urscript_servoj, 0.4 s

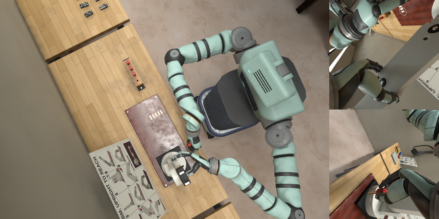R joints 102 29 -60 98 99 -74 8, 479 140 954, 34 5 -94, -15 99 0, 11, tips 13 26 105, 18 50 105, 3 50 106. L joints 79 95 -47 136 28 -40 8, 566 205 1113, 99 15 0, -15 99 0, 66, tips 13 -1 104, 18 -79 105, 3 -79 105. Torso joints 141. Base. Camera 591 94 2055, -5 -14 -99, -94 34 0
servoj([1.7802, 0.4978, -1.0498, 1.7122, 1.7347, -1.2982, 0.1410]) # right
rq_move(220) # right
set_thumb([0.013, 0.026, 0.105]) # right
set_index([0.018, 0.050, 0.105]) # right
set_middle([0.003, 0.050, 0.106]) # right
servoj([1.3736, 1.6665, -0.8241, 2.3700, 0.4945, -0.6932, 0.1450]) # left
rq_move(46) # left
set_thumb([0.013, -0.001, 0.104]) # left
set_index([0.018, -0.079, 0.105]) # left
set_middle([0.003, -0.079, 0.105]) # left
set_torso([0.141])
set_base([0.000, 0.000, 0.0000])

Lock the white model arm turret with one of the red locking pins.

servoj([1.7800, 0.4987, -1.0496, 1.7137, 1.7347, -1.2982, 0.1418]) # right
rq_move(230) # right
set_thumb([0.014, 0.029, 0.104]) # right
set_index([0.018, 0.049, 0.105]) # right
set_middle([0.003, 0.049, 0.105]) # right
servoj([1.3755, 1.6637, -0.8237, 2.3731, 0.4981, -0.7063, 0.1498]) # left
rq_move(43) # left
set_thumb([0.013, 0.001, 0.104]) # left
set_index([0.018, -0.081, 0.105]) # left
set_middle([0.003, -0.081, 0.105]) # left
set_base([0.000, 0.000, -0.0002])
